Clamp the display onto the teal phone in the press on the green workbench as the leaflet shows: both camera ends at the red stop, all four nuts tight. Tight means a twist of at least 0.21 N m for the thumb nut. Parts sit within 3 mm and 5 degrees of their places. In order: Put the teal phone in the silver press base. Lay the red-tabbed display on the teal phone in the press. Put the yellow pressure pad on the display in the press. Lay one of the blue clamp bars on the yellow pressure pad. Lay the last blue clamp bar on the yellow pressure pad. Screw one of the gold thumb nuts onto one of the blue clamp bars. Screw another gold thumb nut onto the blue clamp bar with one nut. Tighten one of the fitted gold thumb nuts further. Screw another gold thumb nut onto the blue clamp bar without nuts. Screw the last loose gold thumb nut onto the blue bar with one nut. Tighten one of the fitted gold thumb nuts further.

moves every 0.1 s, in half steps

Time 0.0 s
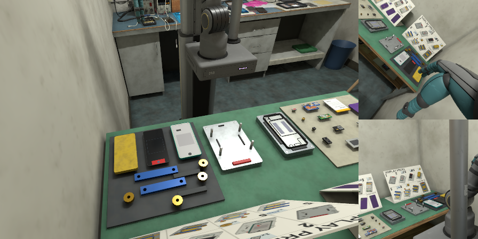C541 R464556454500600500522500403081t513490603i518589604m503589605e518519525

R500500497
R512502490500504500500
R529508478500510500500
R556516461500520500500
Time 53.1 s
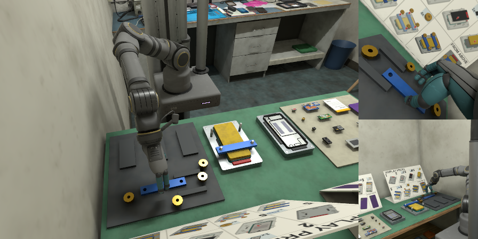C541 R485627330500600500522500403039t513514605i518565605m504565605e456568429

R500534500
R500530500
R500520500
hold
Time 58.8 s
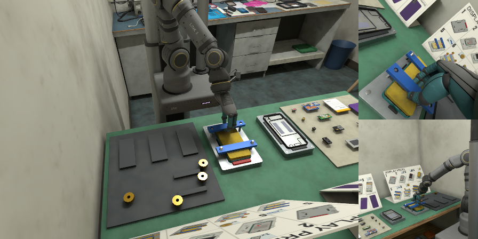C541 R537624378499600501524501403019t512523604i518554605m503554605e486539457

R500512500
R500512500
R499510498
hold
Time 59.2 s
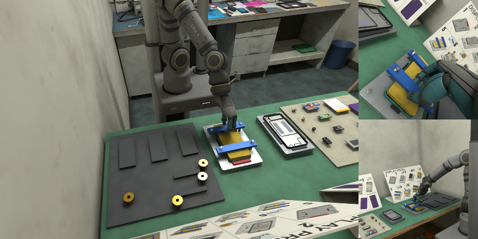C541 R537626378499600500524501403019t512523604i518554605m503554605e488539457

hold
hold
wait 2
R502500499500502500500
hold
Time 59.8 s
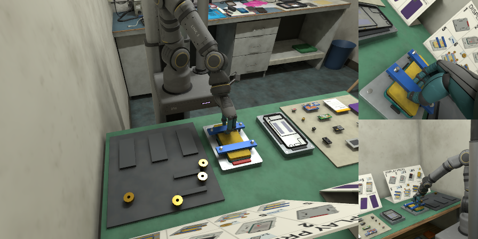C541 R537626378499600500524501403019t512523604i518554605m503554605e489539457

hold
R499500498
hold
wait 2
Rt501509498i500494498m501496499
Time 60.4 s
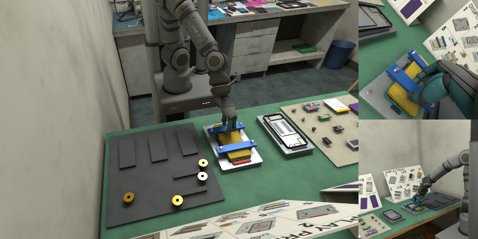C541 R537626378499600500523501403019t512523604i518554605m503555605e489539457

R499498498t501500500i500499500m500499500
Rt500499500i500501500m500501500
Rt500499500i500502500m500502500
R500498500t499499500i500503500m500503500
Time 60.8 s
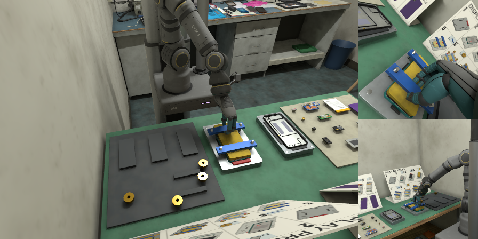C541 R537626378499600500523501403023t513521605i518556605m503556606e489539457

Rt500498500i500503500m500503500
Rt500493500i500507500m500508500
Rt500494500
Ri500505500
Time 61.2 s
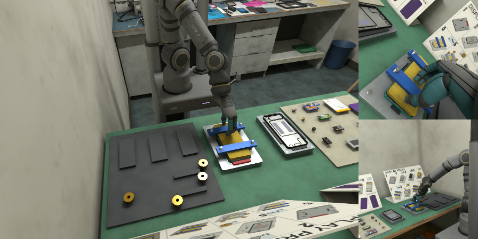C541 R537626378499600500523501403034t512516605i518562605m503563606e489539457

hold
R497494497
R495474494
R481458484
